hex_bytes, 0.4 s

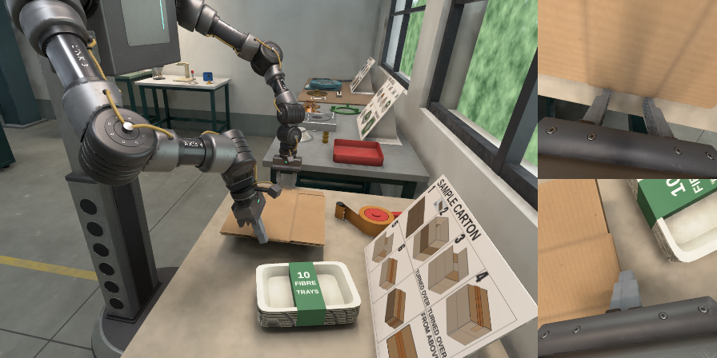R -7 501 652, 33 94 -9, -19 -3 -98, 0. L 78 576 1087, -2 99 -10, -98 0 17, 49. Base. Camera 589, 1 45 89, 100 -2 0

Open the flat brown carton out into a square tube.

80A7FF7F4800800800F458008008008008008008D6800800800
